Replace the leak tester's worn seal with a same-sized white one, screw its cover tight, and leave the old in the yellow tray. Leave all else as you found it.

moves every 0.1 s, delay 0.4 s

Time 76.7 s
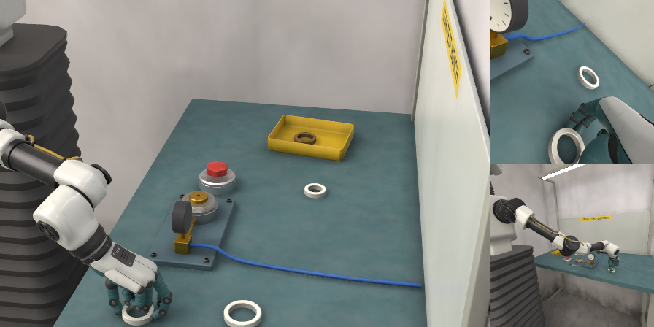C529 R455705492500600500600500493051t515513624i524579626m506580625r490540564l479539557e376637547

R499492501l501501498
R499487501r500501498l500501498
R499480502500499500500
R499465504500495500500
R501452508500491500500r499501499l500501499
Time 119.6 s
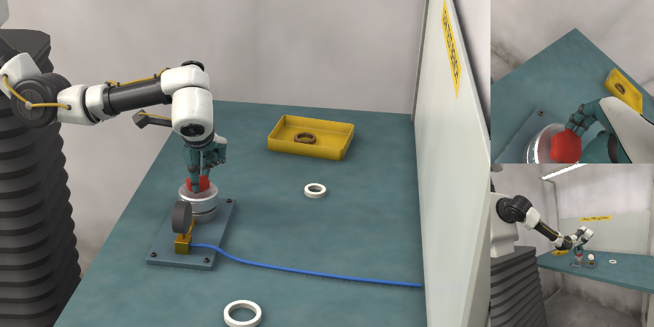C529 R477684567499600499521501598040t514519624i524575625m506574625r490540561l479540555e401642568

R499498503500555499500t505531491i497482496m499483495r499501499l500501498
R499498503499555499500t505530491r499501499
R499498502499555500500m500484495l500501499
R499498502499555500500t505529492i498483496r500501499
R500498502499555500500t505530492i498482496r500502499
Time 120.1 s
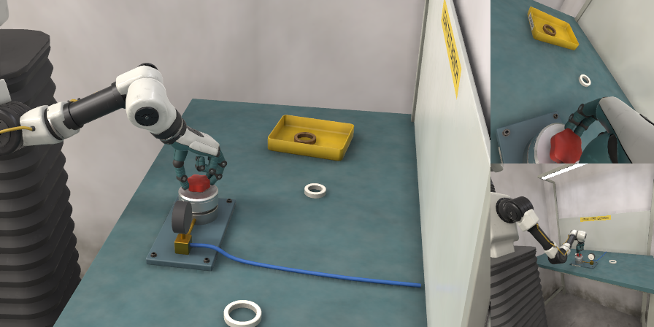C529 R476684566499600500592501539040t513519624i525575625m506575625r490541557l479541552e381657573

R500498503499555500500t505531491
R500498503499554500500
R500498503499555500500
R501498502500555500500t505532490i498481496m500483494
R501498502500554500500t505533490
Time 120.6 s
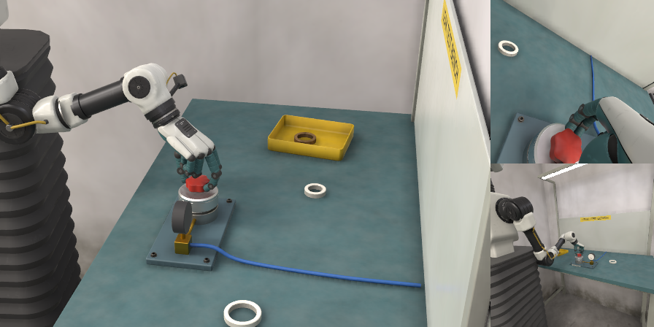C529 R476684567500600500584500445041t514519624i524575625m506574626r490542556l478542551e381660596

R501498502500555501500
R501498502500555501500
R501498501499544501500
R500497501499523500500
R500497501
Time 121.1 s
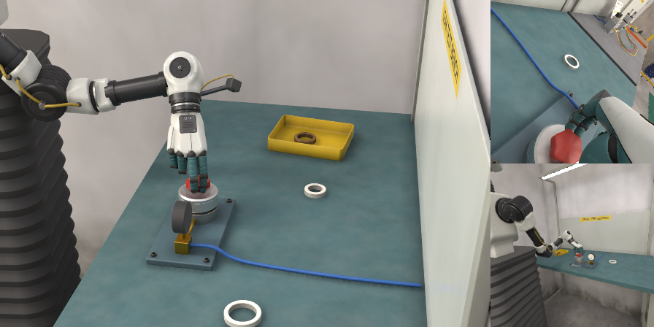C529 R476684567501600500502500400041t514518624i524575626m506574625r490543556l478542551e397650604

hold
Rt506532491i498482496m499484495
R501498501500499500500t503517497i499491499m500492498
R501498501500498500500t499500500i499500500m501500500
R500498501500495500500t500498500i500502500m500502500
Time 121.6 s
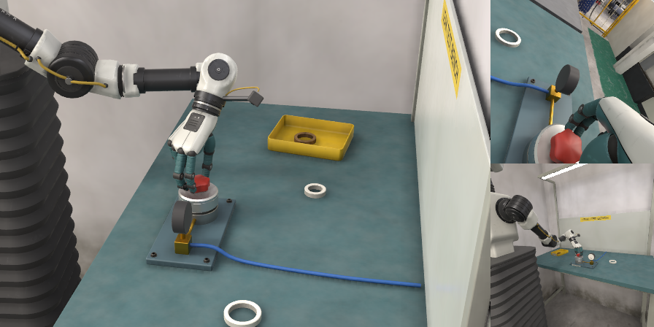C529 R476684567500600499446499416041t514519624i524575626m507574625r490543556l478542551e411637601

R500498501500492500500t500496500i500504500m500504500
R500498502500481500500t501492500i500508500m500508500r500499502l500499501
R500498502500464500500m500508500r500496504l501497503
R498499502500452500500t501497500i500503500m500504500r500499505l501498505
R497498501500448500500t501501500i500499500m500500499r500499503
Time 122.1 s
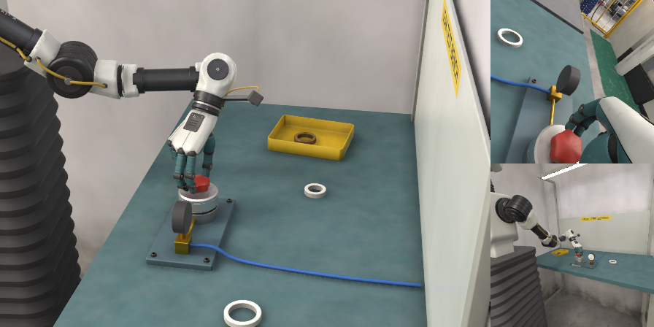C529 R476684567500600500449500414044t513516624i524576626m507576626r490543556l478542551e410638601

R498498501499447500500r500501505l500500502
R499498500499447500500m500499500l500500503
R499499500500447500500
R499499501500447499500r500500502l500500503
R499499501500447499500
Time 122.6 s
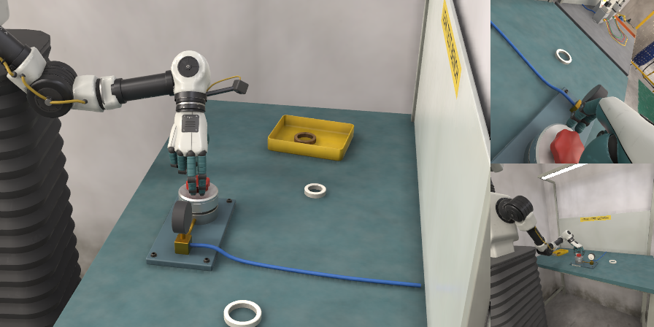C529 R476684567500600501510501401058t515510624i524583626m506583626r490541561l479539555e396651604

R499498501500448500500r500499501
R499498501501447500500r500499501
R499498501501446500500
R499499500501447500500
R500498500501447501500
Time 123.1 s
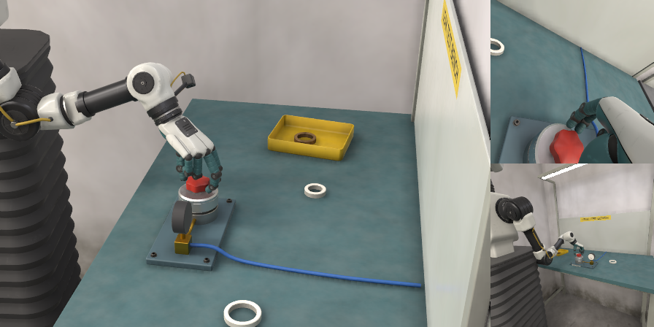C529 R476684567500600499587500450056t515511625i524582626m506582625r490541565l478539559e381660595

R500498501501447501500
R500498501501446501500
R499498501501447501500
R500497500501447501500
R499497501501449501500
